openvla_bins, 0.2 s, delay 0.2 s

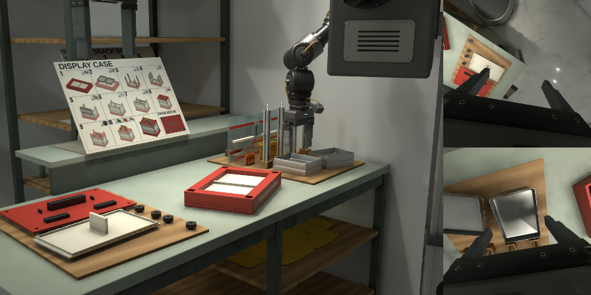R 249 -5 1671, 1 98 22, -66 17 -73, 110. L -180 -156 818, 0 98 22, -38 20 -90, 110. Base. Camera 454, 0 -98 -22

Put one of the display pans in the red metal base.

128 136 130 128 128 127 255 128 128 128 128 128 128 255 128 128 128
